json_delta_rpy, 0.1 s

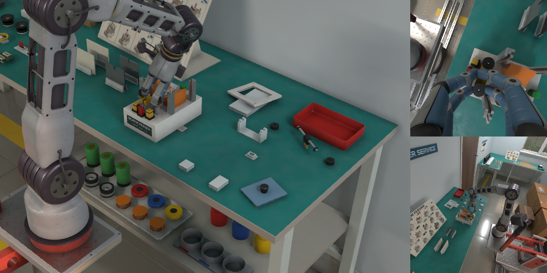R 689 19 119, -13 35 -93, 94 35 0, 0, tips 18 -6 143, 18 4 142, -18 17 146, -18 -17 146. Base. Camera -389 -1053 1100, 62 51 -59, 64 -76 2

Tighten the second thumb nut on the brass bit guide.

{"arm": {"position": {"x": 1.3, "y": -0.2, "z": -0.2}, "rotation": {"roll": 0.0, "pitch": 0.0, "yaw": -3.7}}}
